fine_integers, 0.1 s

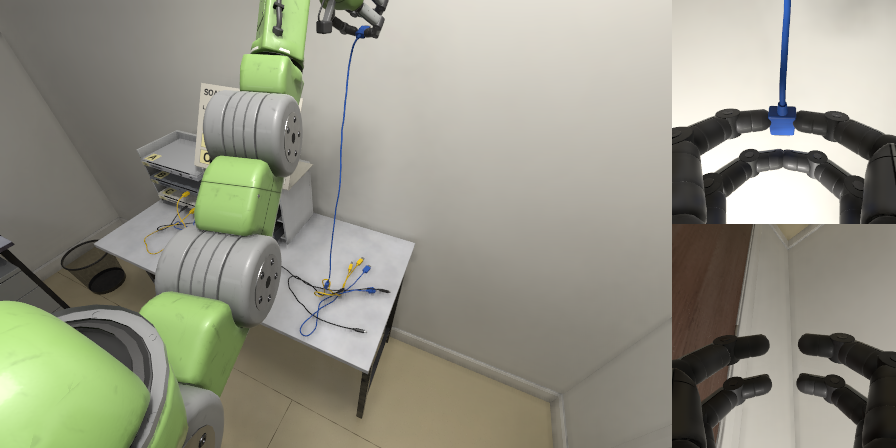R 509 -411 1252, 50 -35 -79, 57 82 0, 20, tips 18 -18 131, 18 18 130, -18 18 131, -18 -18 131. L 787 283 1563, 78 -13 -62, 17 99 0, 15, tips 19 14 130, 18 -17 131, -18 -5 132, -18 5 131. Base. Head 25 41. Camera 111 36 1656, 68 32 -66, 42 -91 0
50855,-41079,125162,7485,23830,-2624,2039,1842,-1789,13068,1842,1849,13024,-1842,1766,13093,-1842,-1821,13059,78690,28293,156254,1918,22280,-928,1481,1858,1363,12982,1842,-1719,13067,-1842,-536,13163,-1842,504,13122,0,0,0,4345,7214

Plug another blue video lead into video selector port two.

50847,-41086,125164,7485,23838,-2629,2083,1843,-1785,13068,1842,1864,13030,-1842,1757,13099,-1842,-1879,13047,79098,28298,155829,1822,22298,-882,1,1855,814,12675,2442,-819,12667,-1842,621,12431,-1842,-596,12496,-6,-1,1,4325,7215
